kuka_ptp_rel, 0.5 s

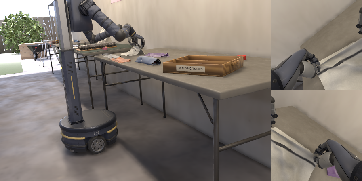R joints 36 30 -56 107 11 -80 65, 546 -106 869, 9 6 -99, 99 -10 8, 0, tips 16 44 121, 21 58 125, 4 57 124, -12 55 121, -28 57 110. L joints 27 22 -39 103 13 -73 39, 568 101 870, 8 -8 -99, -99 10 -9, 1, tips 16 -42 122, 21 -58 125, 4 -58 124, -13 -55 122, -28 -57 109. Torso joints 736. Base. Camera -506 -2321 1086, 39 89 -25, 90 -42 -8

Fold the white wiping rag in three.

R: PTP_REL {A1 3.52, A2 1.51, A3 1.33, A4 9.41, A5 0.77, A6 -8.00, A7 0.75}
R: SET_index({index_x 0.3, index_y -1.2, index_z 0.2})
R: SET_ring({ring_x 0.0, ring_y -1.4, ring_z 0.0})
R: SET_little({little_x -0.1, little_y -0.9, little_z 0.0})
L: PTP_REL {A1 1.91, A2 1.28, A3 1.94, A4 9.98, A5 0.24, A6 -7.44, A7 0.98}
L: GRIP(0.0)
L: SET_thumb({thumb_x -0.1, thumb_y -1.0, thumb_z -0.2})
L: SET_index({index_x 0.8, index_y 1.1, index_z -0.4})
L: SET_middle({middle_x -0.2, middle_y 1.6, middle_z 0.5})
L: SET_ring({ring_x 0.0, ring_y 0.9, ring_z 0.0})
L: SET_little({little_x 0.0, little_y 0.9, little_z 0.0})
